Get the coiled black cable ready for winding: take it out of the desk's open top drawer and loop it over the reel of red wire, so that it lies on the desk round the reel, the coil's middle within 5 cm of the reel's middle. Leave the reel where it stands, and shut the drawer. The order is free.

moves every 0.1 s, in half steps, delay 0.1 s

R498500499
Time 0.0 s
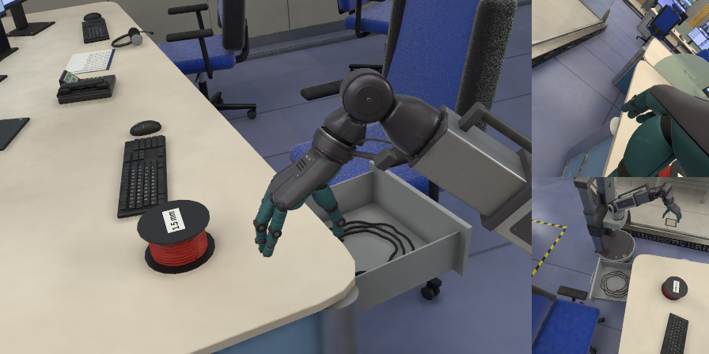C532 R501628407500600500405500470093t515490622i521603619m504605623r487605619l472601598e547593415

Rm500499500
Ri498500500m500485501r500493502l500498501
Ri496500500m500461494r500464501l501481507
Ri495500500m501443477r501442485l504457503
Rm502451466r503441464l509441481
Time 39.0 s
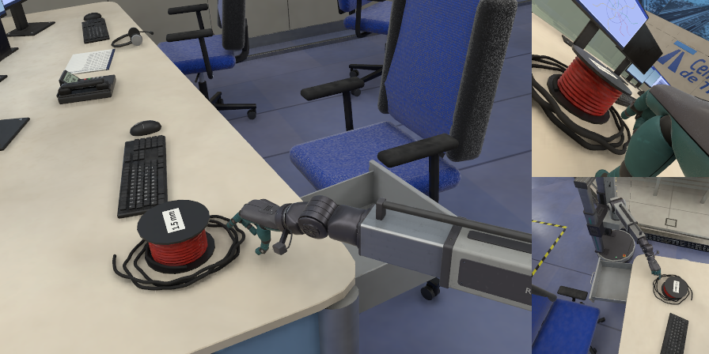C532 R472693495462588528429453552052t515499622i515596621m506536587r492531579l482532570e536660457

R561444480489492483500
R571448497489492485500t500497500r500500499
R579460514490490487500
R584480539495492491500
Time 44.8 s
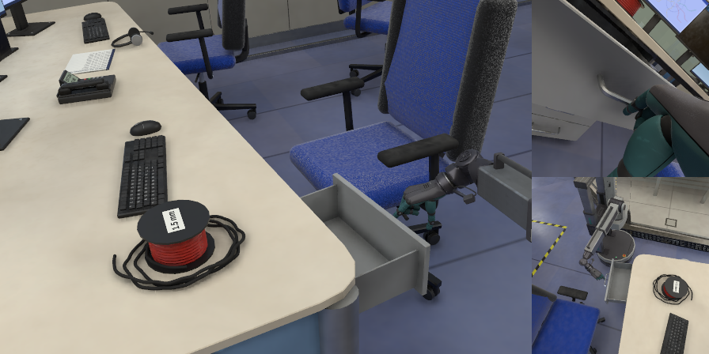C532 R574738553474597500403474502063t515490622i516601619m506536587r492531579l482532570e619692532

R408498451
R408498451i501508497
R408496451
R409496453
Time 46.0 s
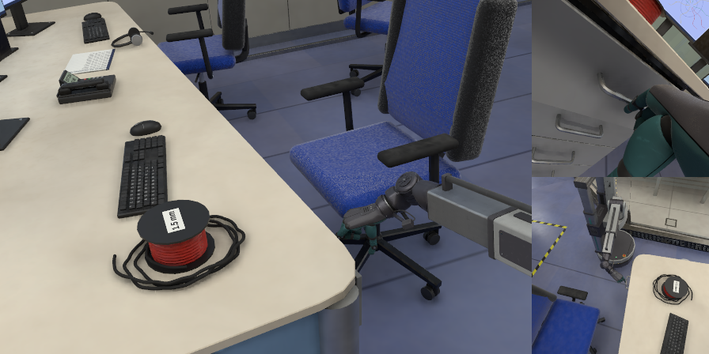C532 R535739533474597500403474501065t515490622i516604618m506536587r492531579l482532570e585692514

R486498491
R485496493i500505498
R484496491
R484498491i500505498
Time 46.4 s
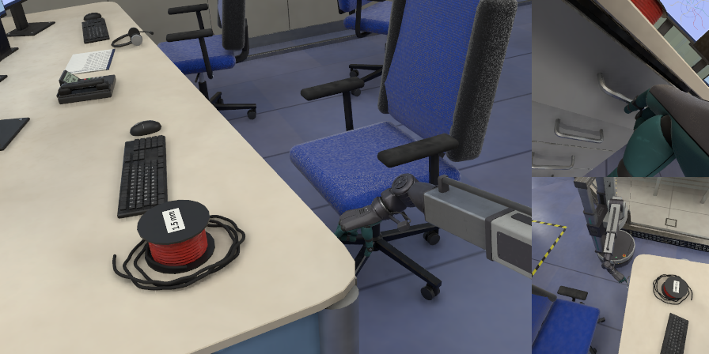C532 R532738531474597500403474501065t515490622i516604618m506536587r492531579l482532570e583692513

R485498490
R486498491i500505498
R485498493
R485498493
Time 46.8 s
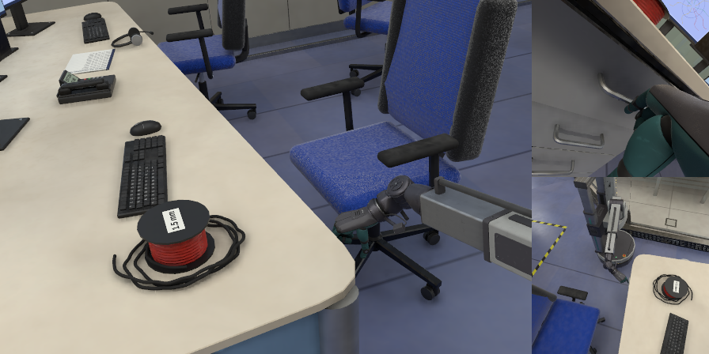C532 R529738530474597500404474501065t515490622i515604618m506536587r492531579l482532570e580692512

R485498493
R490498494i501504498
hold
hold
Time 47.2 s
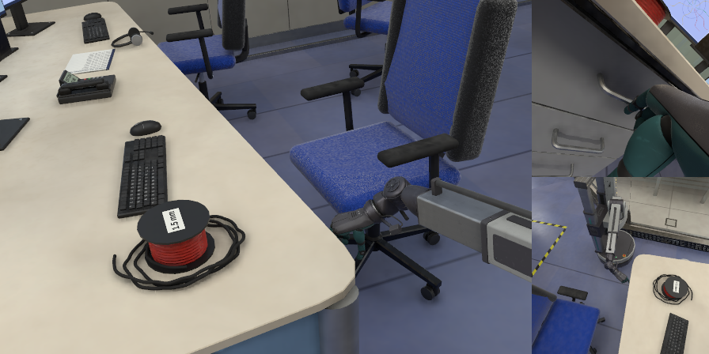C532 R527738529474596500404474501064t515490622i515602618m506536587r492531579l482532570e579692511

hold
R518498507i501505499
R537498518i501503499
R553498527i500499501
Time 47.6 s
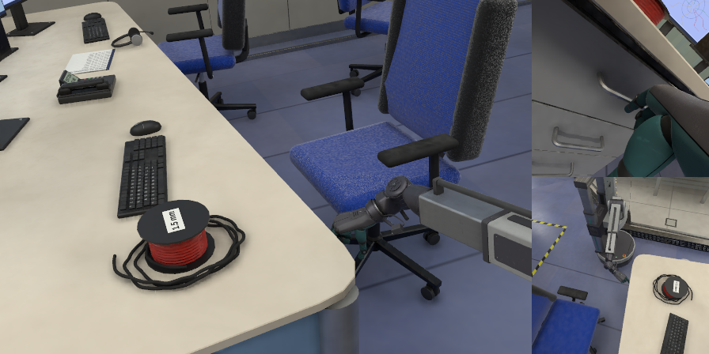C532 R530738531473596500404473501066t515490622i516606617m506536587r492531579l482532570e582692513

R562500531i500497501
R565500531
R561500530
R551498527
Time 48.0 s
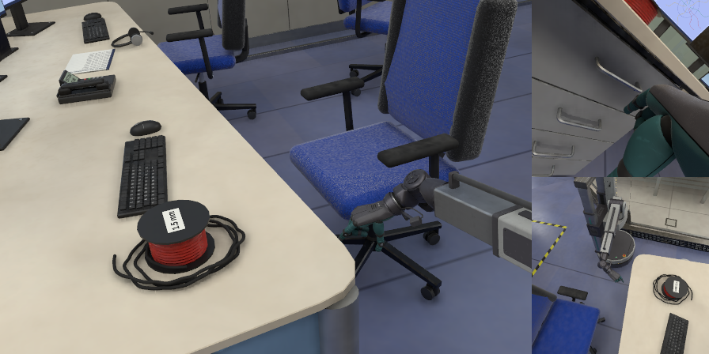C532 R544738537473596500404473501064t515490622i516603618m506536587r492531579l482532570e593692518

R537498518500500500500
R521498510
hold
hold
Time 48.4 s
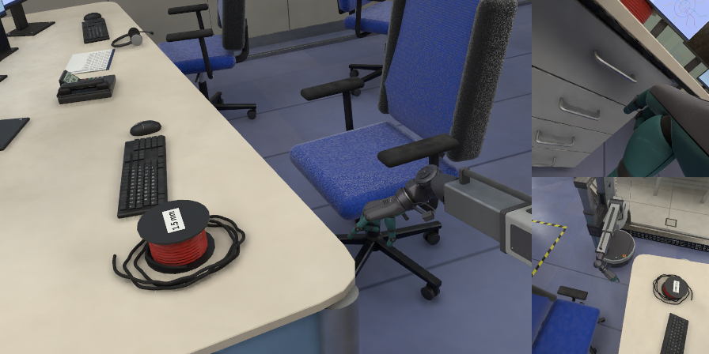C532 R549738540473596500404473501064t515490622i516603618m506536587r492531579l482532570e598692521

hold
hold
hold
hold
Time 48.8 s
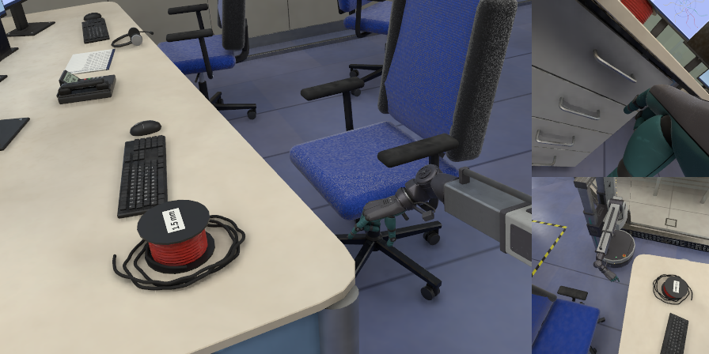C532 R549738540473596500404473501064t515490622i516603618m506536587r492531579l482532570e598692521

hold
hold
hold
hold
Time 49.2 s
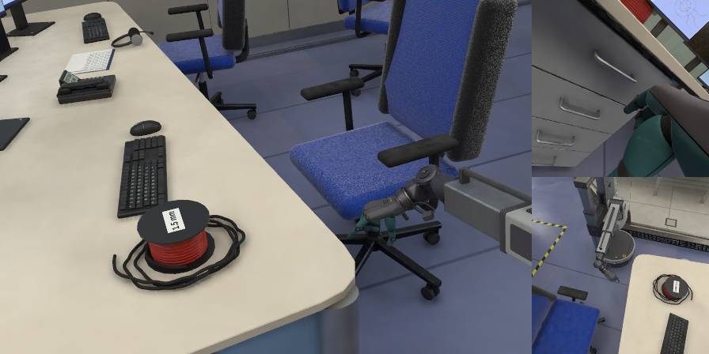C532 R549738540473596500404473501064t515490622i516603618m506536587r492531579l482532570e598692521

done
